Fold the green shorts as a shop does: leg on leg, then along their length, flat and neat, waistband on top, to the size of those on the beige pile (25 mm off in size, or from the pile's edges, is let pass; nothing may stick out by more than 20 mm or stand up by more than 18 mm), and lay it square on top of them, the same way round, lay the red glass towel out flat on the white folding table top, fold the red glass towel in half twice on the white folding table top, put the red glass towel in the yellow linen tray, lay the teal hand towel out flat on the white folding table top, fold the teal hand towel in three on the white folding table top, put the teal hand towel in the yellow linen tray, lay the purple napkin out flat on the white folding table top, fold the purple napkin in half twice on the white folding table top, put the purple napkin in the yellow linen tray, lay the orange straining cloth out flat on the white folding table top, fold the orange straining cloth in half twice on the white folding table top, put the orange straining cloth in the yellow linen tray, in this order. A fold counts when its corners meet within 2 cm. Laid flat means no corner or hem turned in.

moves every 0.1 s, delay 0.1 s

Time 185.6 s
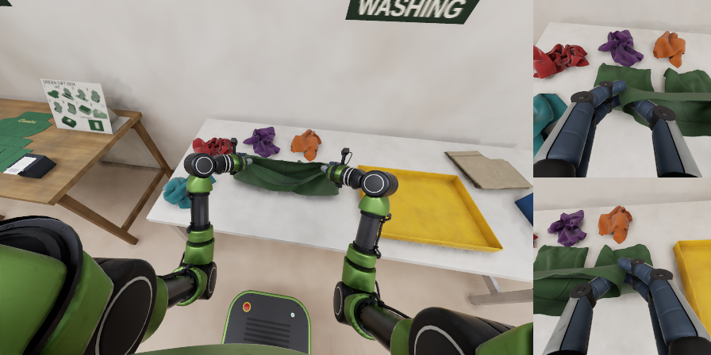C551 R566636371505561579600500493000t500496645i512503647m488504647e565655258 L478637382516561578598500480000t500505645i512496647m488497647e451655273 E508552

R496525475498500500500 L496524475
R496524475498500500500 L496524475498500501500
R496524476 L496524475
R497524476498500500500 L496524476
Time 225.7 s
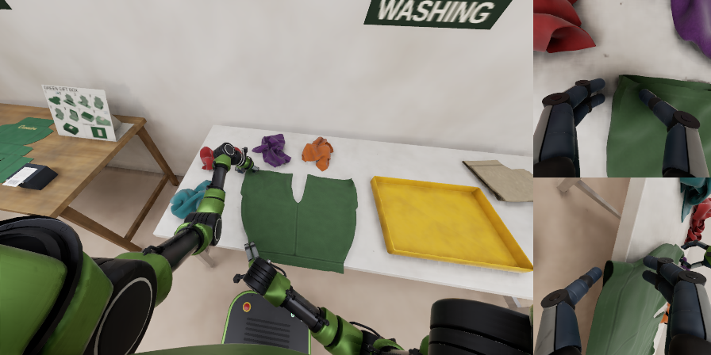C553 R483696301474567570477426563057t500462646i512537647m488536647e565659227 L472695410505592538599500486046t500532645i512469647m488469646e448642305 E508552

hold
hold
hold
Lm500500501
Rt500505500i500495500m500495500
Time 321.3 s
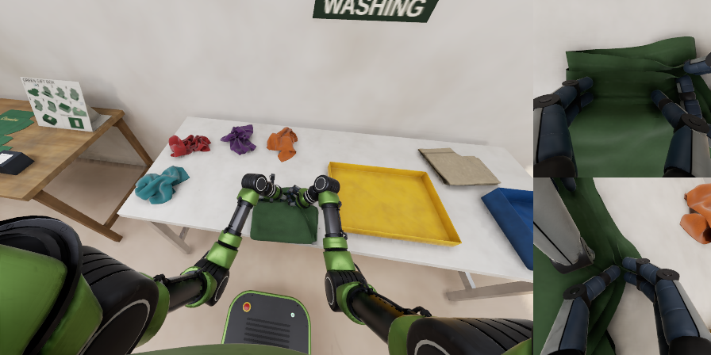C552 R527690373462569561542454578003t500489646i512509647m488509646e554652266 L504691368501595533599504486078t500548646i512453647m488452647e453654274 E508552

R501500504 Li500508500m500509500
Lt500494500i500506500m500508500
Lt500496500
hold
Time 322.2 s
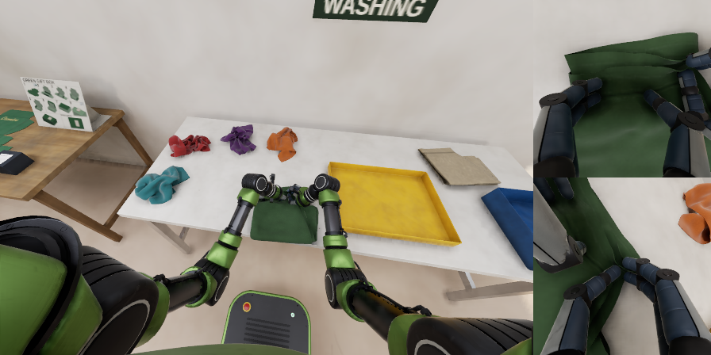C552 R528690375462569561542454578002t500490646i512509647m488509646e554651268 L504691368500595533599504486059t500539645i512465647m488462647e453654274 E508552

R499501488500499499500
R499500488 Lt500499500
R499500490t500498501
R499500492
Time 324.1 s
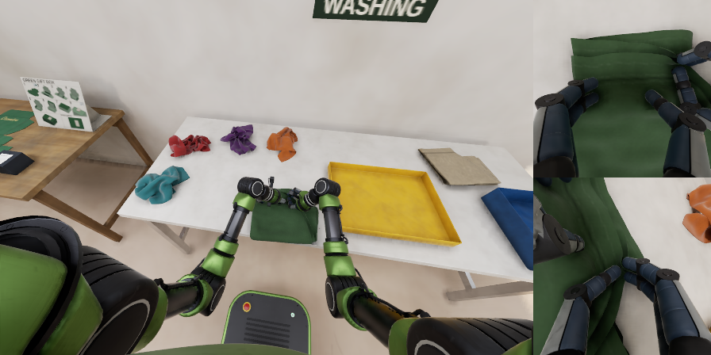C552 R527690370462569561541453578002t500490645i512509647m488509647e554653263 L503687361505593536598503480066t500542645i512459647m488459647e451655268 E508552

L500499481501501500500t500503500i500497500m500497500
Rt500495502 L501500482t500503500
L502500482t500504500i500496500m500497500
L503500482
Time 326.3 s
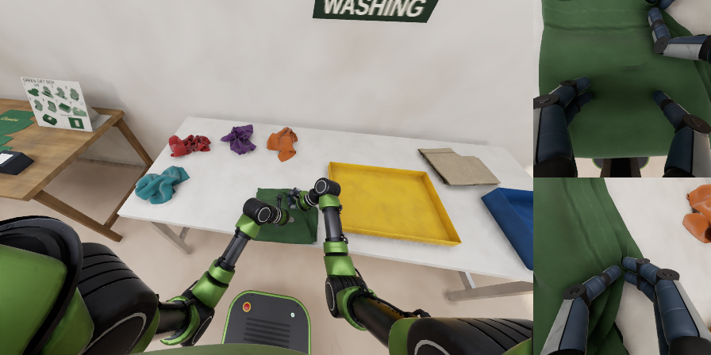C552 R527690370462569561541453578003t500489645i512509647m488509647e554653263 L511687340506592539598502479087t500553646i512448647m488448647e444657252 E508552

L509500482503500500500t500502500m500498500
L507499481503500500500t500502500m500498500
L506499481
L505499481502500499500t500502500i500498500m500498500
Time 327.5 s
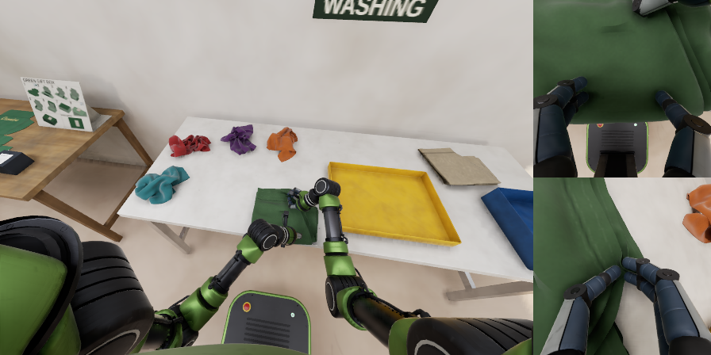C552 R527690370462569561541453578003t500490646i512509647m488509647e554653263 L516687325507589546598503479095t500557646i512445647m488445647e435656243 E508552

hold
R501498504 L500497503499499499500
R502494508500500501500 L500495507
R504485511 L499494514498498499500
R507477510t500496500i500502500m500502500 L499495518497498500500
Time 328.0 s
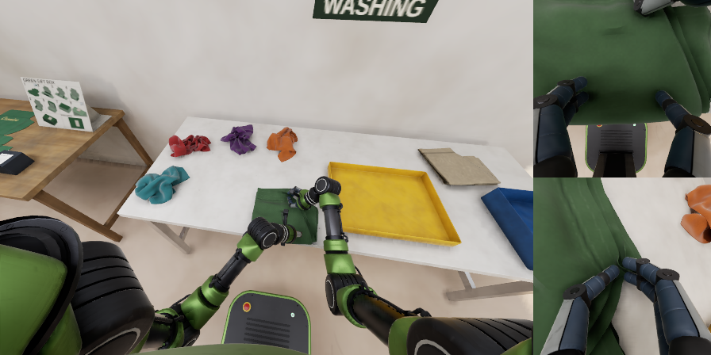C552 R528689371462569561542454578006t500487647i512509647m488509647e554652265 L516686327507589545598502480095t500557646i512445647m488445647e436656244 E508552

R512472506501501499500t500499499 L499497518497498500500
R516472501503502497500i500504500m500504500 L499498515498499500500
R519475496504503495500t500499499i500505500m500505500 L499499510
R521478491505504493500 L499499507
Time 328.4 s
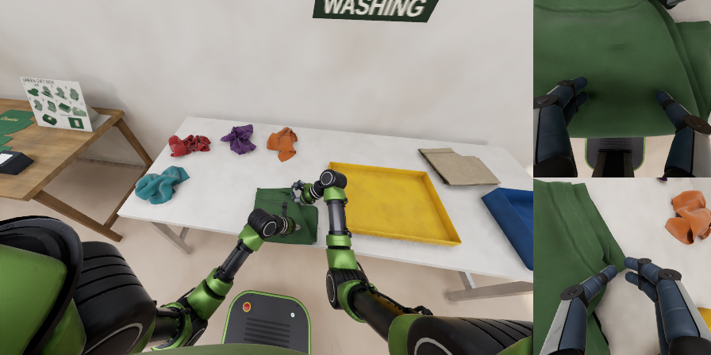C552 R532680373464569563542452577010t500485646i512512647m488512647e555651267 L515685332507590542598501482095t500557646i512445647m488445647e440657247 E508552

R522480488505504493500t500496499i500506500m500506500 L499501504
R523483485505504493500t500497500i500504500m500504500 L500501504
R523487483504503494500t500495500i500506500m500506500 L500502502
R523490482504503494500i500504500m500504500 L500502502
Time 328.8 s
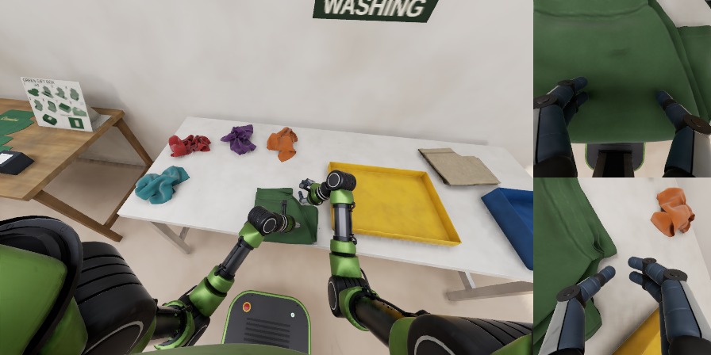C552 R540673369473568568541444572019t500482646i512517647m488517647e556653263 L515686335507590542598501482095t500557646i512445647m488445647e442657249 E508552

R519493483503502495500t500496500i500504500m500504500
R515496487t500497500i500503500 L500501500
R509498492501501498500
Rm500501500
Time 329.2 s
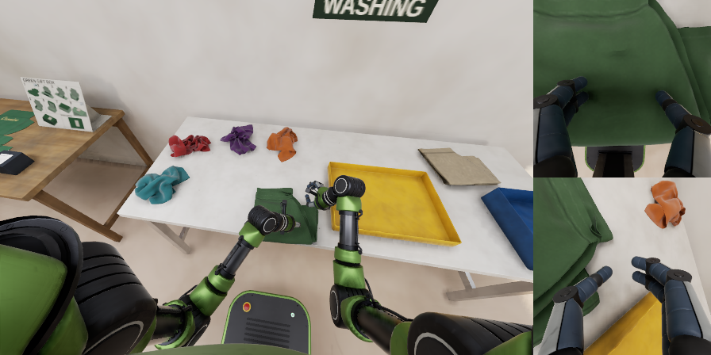C552 R547671364478567571539440569027t500477646i512522647m488521647e556654257 L515686335507590542598501482095t500557646i512445647m488445647e442657249 E508552

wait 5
L499499499
hold
hold
hold
L500500499
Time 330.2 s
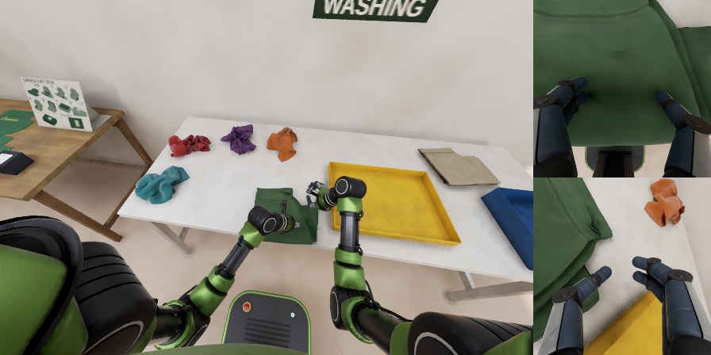C552 R547671364478567571539439569029t500477646i512522647m488522647e556655256 L515686335507590542598501482095t500557646i512445647m488445647e442657249 E508552

L500501499
L500503499
L499504499
L499505499
L499506499
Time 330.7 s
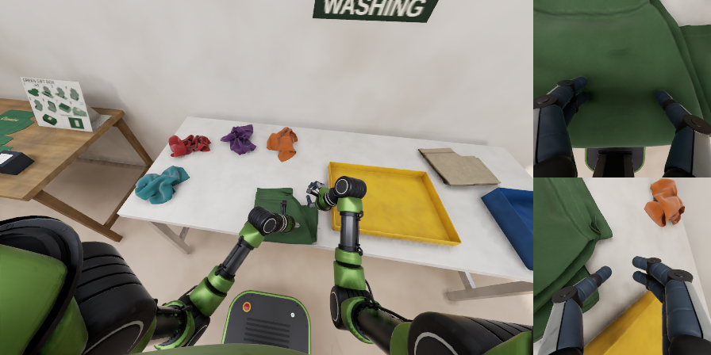C552 R547671364478567571539439569029t500477646i512522647m488522647e556655256 L515688335507590542598501482095t500557646i512445647m488445647e442657249 E508552

L500506499
L500505499
hold
L499502499
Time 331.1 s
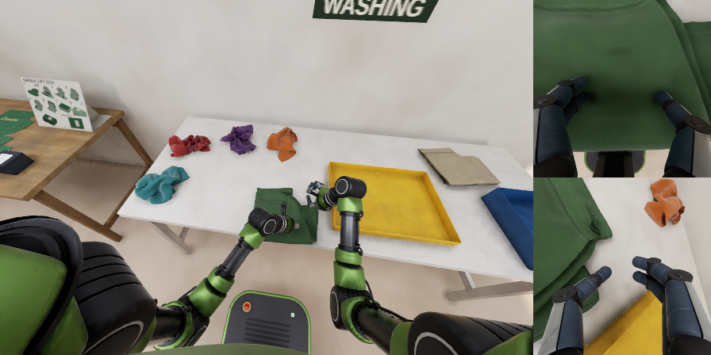C552 R547671364478567571539439569029t500477646i512522647m488522647e556655256 L515689335507590542598501482095t500557646i512445647m488444647e441657249 E508552

L500499499
hold
hold
Lt500501500
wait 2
L499500498
L499500496
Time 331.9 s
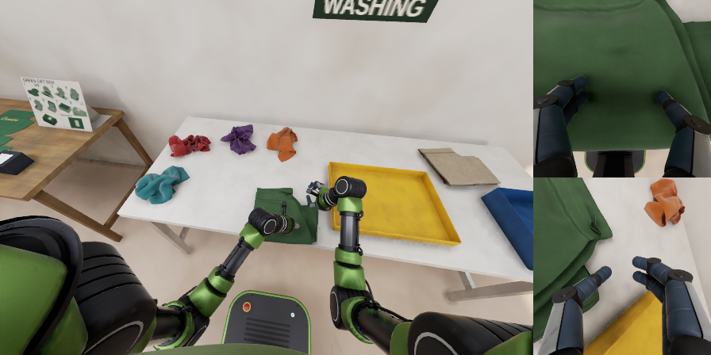C552 R547671364478567571539439569029t500477646i512522647m488522647e556655256 L515689335506590542598502482095t500557646i512445647m488444647e441657249 E508552

L498500493499501500500
L498500491499502500500
L498500490500503500500
L498500490500503500500
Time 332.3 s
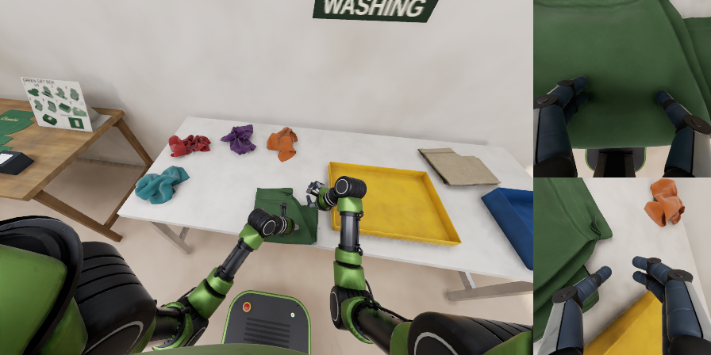C552 R547671364478567571539439569029t500477646i512522647m488522647e556655256 L515689333507591542598502481096t500557646i512445647m488444647e441657248 E508552

L498500490500503500500
L499500491t500500499
L499500492500502499500
L499500493
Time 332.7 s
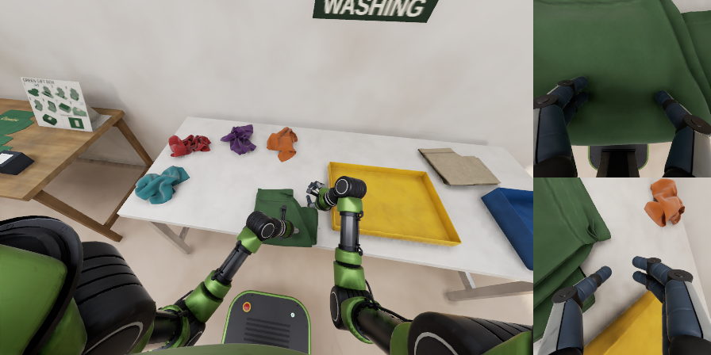C552 R547671364478567571539439569029t500477646i512522647m488522647e556655256 L514689330508591541597502477096t500557646i512445647m488444647e439657246 E508552

hold
L500500497500501500500
L500500499
hold
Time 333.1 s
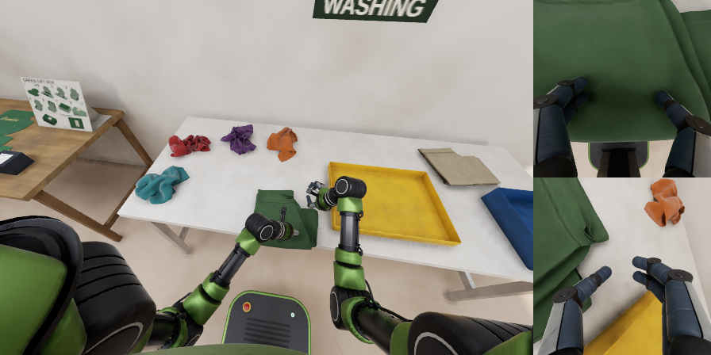C552 R547671364478567571539439569029t500477646i512522647m488522647e556655256 L514689329509591541597501476095t500557645i512445647m488444647e438657245 E508552

Lt500500501
hold
Rm500501500
R499499499498502501500 L500497499
R497499499496505503500t500499500i500501500m500502500 L500493499i500499500
R496499499493509505500m500501500 L499487499t500495500i500502500m500504500
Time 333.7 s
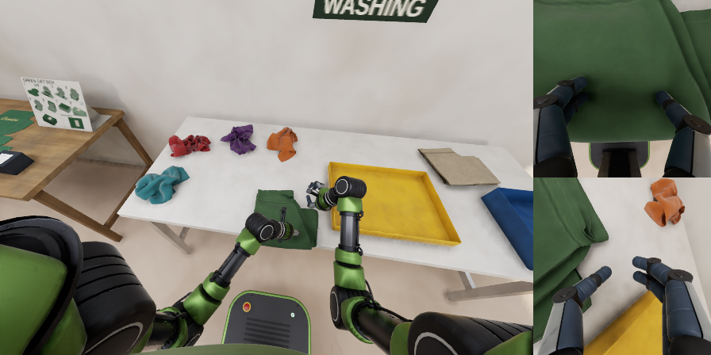C552 R547671364479567571540440569029t500477646i512522647m488523647e556655257 L514689329509591541597501476095t500557646i512445647m488444647e438657245 E508552

R494498498491512507500t500498500i500502500m500502500 L499483499t500491500i500506500m500507500
R493498498490514508500i500502500 L499483500t500487500i500509500m500510500
R492498499489515508500t500498500i500502500m500502500 L499486500t500501500i500502500m500501500
R493499499490516508500i500502500 L498490501t500504500
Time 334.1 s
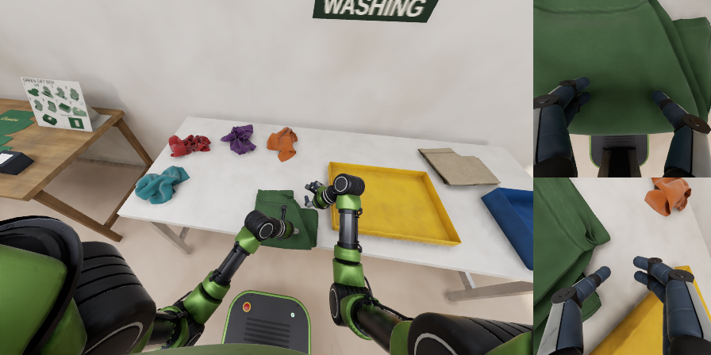C552 R546671363482572567553450568032t500475646i512524647m488524647e556654258 L514684328509591541597501476082t500549646i512449647m488450647e439657246 E508552

R493499499490516508500t500498500 L495493503499500500500t500503500i500500499m500499500
R492500499491517508500m500501500 L490496508499501500500m500502500
R492500500492517507500i500501500m500501500 L484497513499501500500t500497500i500503500m500504500
R491501500492517507500 L478498519499501500500t500496500i500505500m500505500
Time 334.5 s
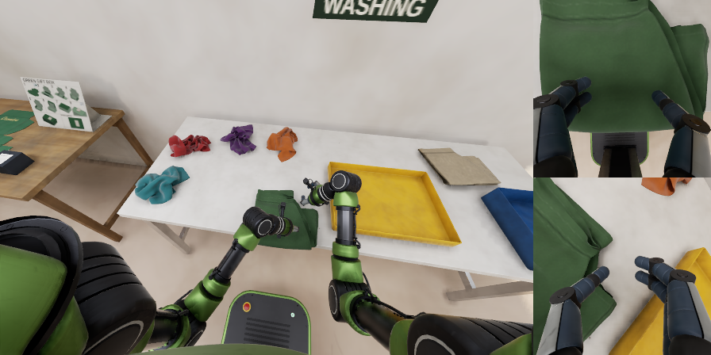C552 R544671363488579560570464561036t500473646i512526647m488526647e556654261 L512682330509591540597501475084t500551646i512450647m488450647e440657247 E508552

R492502500492517507500t500499500i500501500m500501500 L474498523499501500500t500496500i500505500m500505500
R492503499492517508500 L470498527499501500500t500496500i500505500m500505500
R492504499492517507500i500501500m500501500 L468498530499501500500t500496500i500505500m500505500
R491505499493516507500i500501500 L468498533499501500500t500496500i500505500m500505500
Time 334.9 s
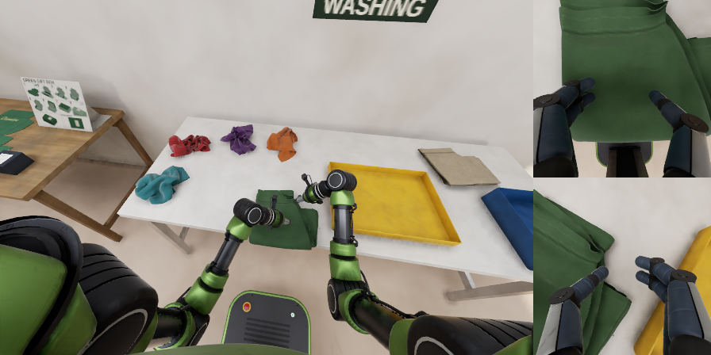C552 R541672363493584554584476548037t500472646i512526647m488527647e555653261 L504681338510592539597500474075t500547646i512455646m488455647e442657248 E508552

R491505499492516507500t500499500i500502500m500501500 L469498535499501500500t500492500i500505500m500505500
R491506500492517507500m500501500 L471499537499501500500t500491500i500505500m500505500
R491507500492517508500t500498500m500502500 L473499537498501500500i500505500m500509500
R490508501493517507500 L478499536t500495500i500505500m500505500
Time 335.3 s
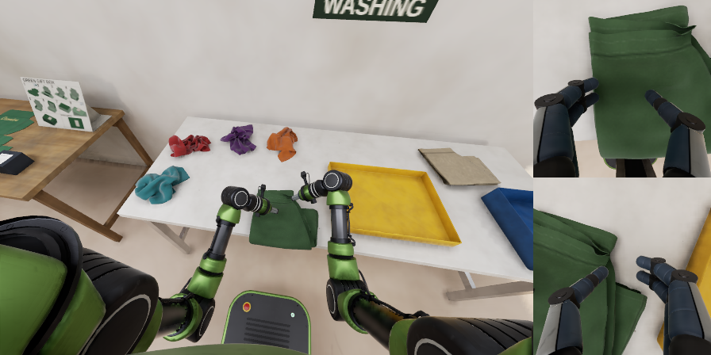C552 R538675363496588547594488532039t500471646i512528647m488527647e554653262 L493681350511592537596499472062t500540646i512460647m488461647e445657256 E508552

R489510501493516507500m500501500 L483500535499501500500t500495500i500505500m500505500
R488515501494514506500 L491505534t500495500i500505500m500505500
R487520500495511505500 L497511533t500495500i500505500m500505500
R488522500 L501516527i500505500
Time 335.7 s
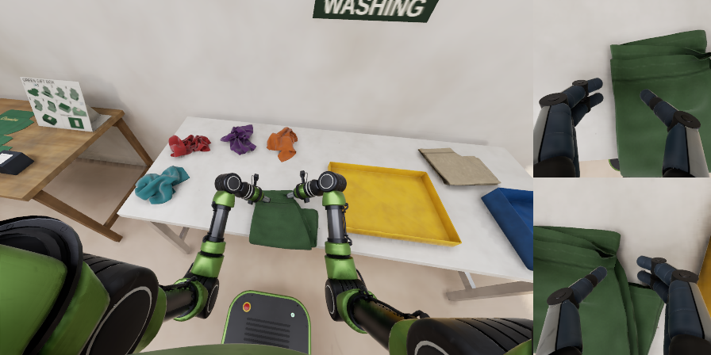C552 R534678364497592539599498513042t500470646i512528647m488529647e553653261 L487681363512593536596498471050t500533646i512466647m488467647e447656267 E508552

R491521500499503501500 L502518520500500500500t500492498i500506499m500505499
R495514500 L501513511t500499500i500502500m500501500
Li500501500
R499501499 L500501500
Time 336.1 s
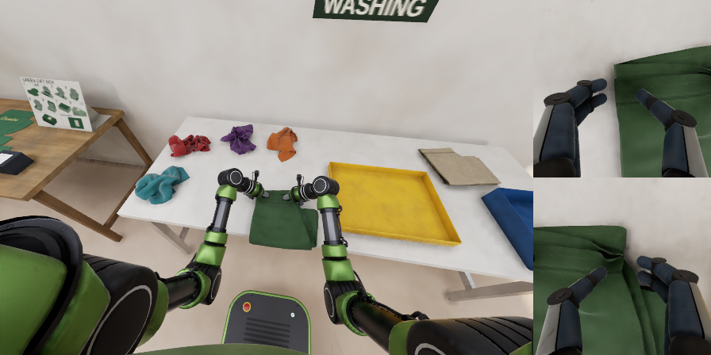C552 R531686364497593537600501507042t500470646i512528647m488529647e553654260 L488687371512593535596498471038t500527645i512471646m488472646e448654273 E508552

L500500499t500502500
hold
R500500499 L501500499
R498505500 L503503498
R497509500 L505506498
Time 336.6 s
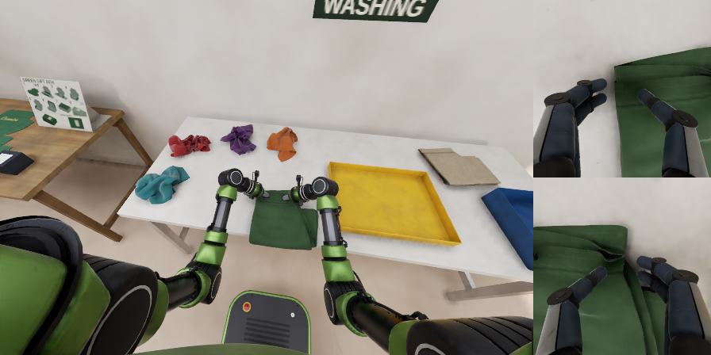C552 R531686364497593537600501507042t500470646i512528647m488529647e553654260 L488688371512593535596498471042t500530646i512471646m488471647e448654273 E508552

R497508499 L504506498
R498504499
hold
hold
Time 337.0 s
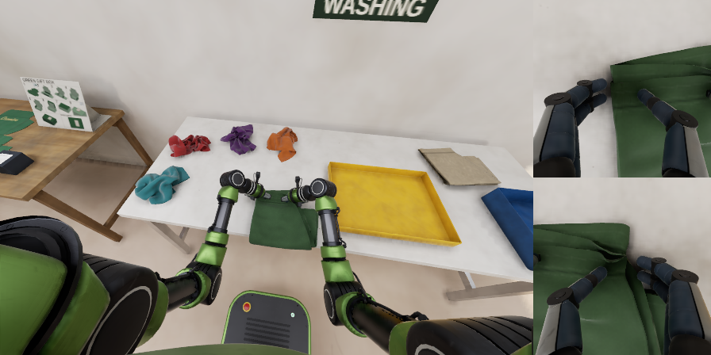C552 R530689364497593537600501507042t500470646i512528647m488529647e552654259 L489690371512593535596498471042t500530646i512471646m488471647e448654273 E508552

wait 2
L500501499
L500503499
L500505499
L500505499
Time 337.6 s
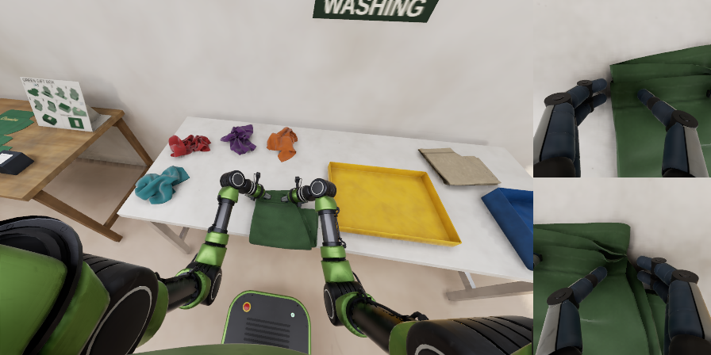C552 R530689364497593537600501507042t500470646i512528647m488529647e552654259 L489691371512593535596498471042t500530646i512471646m488471647e448654273 E508552

L500499499
hold
hold
hold
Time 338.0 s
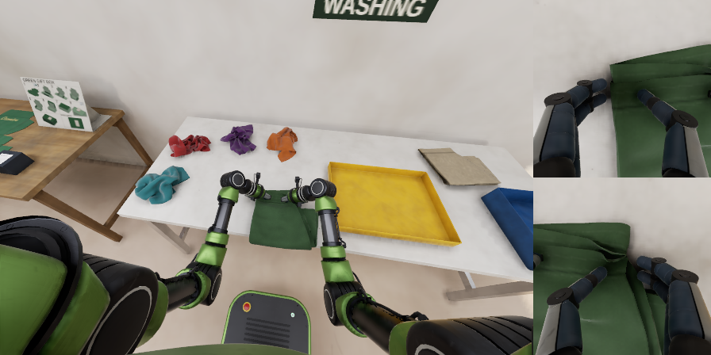C552 R530689364497593537600501507042t500470646i512528647m488529647e552654260 L489691371512593535596499471042t500530646i512471646m488471647e448654273 E508552

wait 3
R500500499
R500501499
R500503499
R500505499
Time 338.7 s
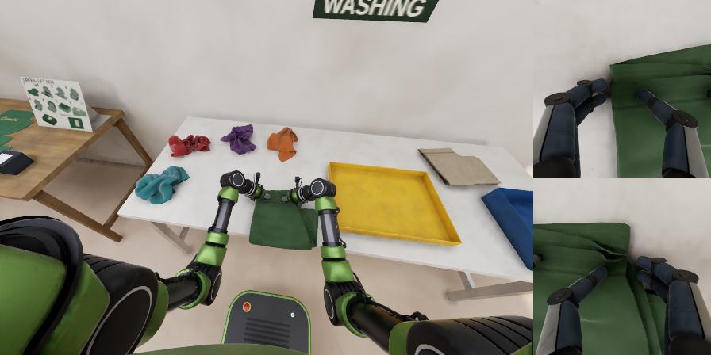C552 R530689364497593537600501507042t500470646i512528647m488529647e552654259 L489691371512593535596498471042t500530646i512471646m488471647e448654273 E508552

R500506499
R500506499
R500499499
hold
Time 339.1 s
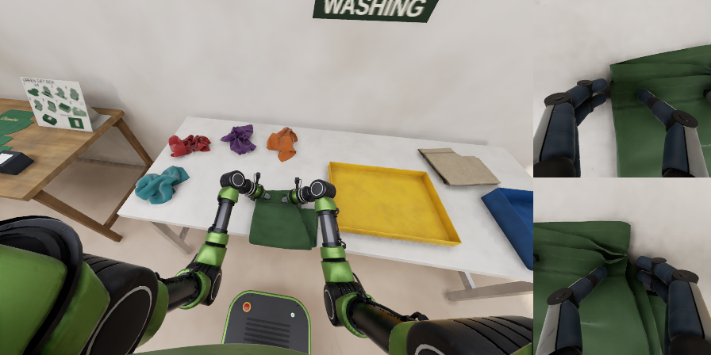C552 R530691364497593537600501507042t500470646i512528647m488529646e552654259 L489691371512593535596498471042t500530646i512471646m488471647e448654273 E508552

Rt500500499 Lt500499500
hold
hold
hold
Rt500501501i500498500m500498500 Lt500498500i500501500m500502500
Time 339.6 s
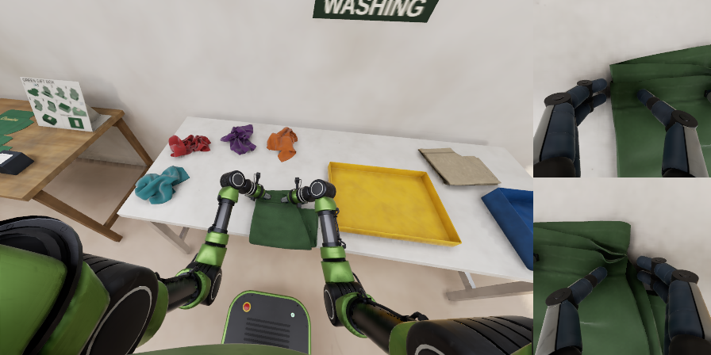C552 R530691364497593537600501507042t500470645i512528647m488529647e552654259 L489691371512593535596498471042t500530646i512471646m488471647e448654273 E508552

R499500499t500504501i500494500m500495500 L501499499t500495500i500505500m500505500
R498500500 L502499499m500505500
R497501500t500505500i500494500m500495500 L503499498t500495500i500505500m500505500
R496501500t500506500i500494500m500495500 L503500498t500495500i500505500m500505500
R496501499t500506500i500494500m500495500 L503500498t500495500i500505500m500505500
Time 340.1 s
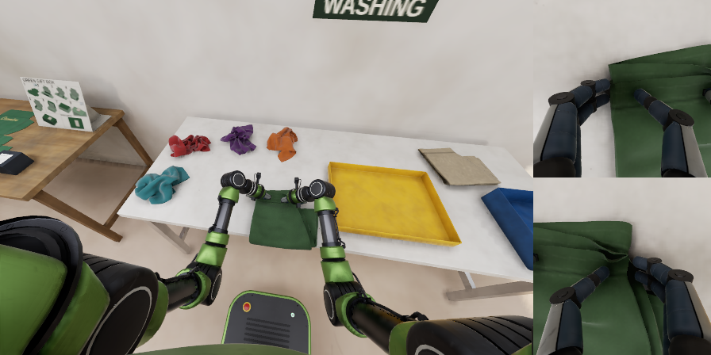C552 R529691364497593537600501507032t500474646i512522647m488525647e552654259 L490691371512593535596498471032t500525646i512476646m488476647e449654273 E508552

R496501499t500506500i500494500m500495500 L503501499t500495500i500505500m500505500
R497501499t500506500i500494500m500495500 L503501499t500495500i500505500m500505500
R497501499t500506500i500494500m500495500 L503501500t500495500i500505500m500505500
R497501499t500506500i500494500m500495500 L503501499t500494500i500505500m500505500
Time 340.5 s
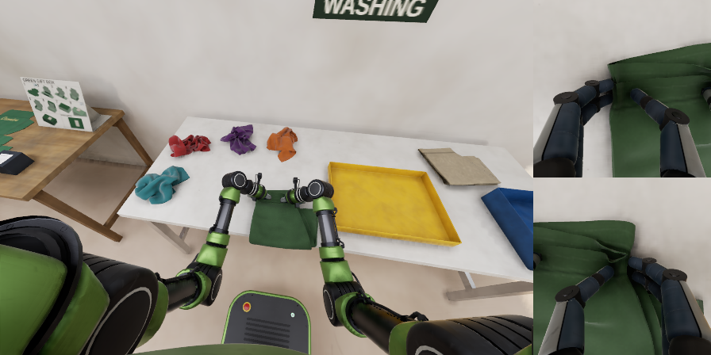C552 R528691364497593537600501507021t500481646i512516647m488520647e552654260 L491691371512593535596498471022t500520646i512481647m488481647e449655273 E508552

R496501499t500507500i500494500m500495500 L503501499t500494500i500505500m500505500
R496501499t500507499i500495499m500495500 L503501498t500494500i500505500m500505500
R496501499m500494500 L503501498t500494499i500505500m500505500
Rm500494500 L503501499i500505500m500505500
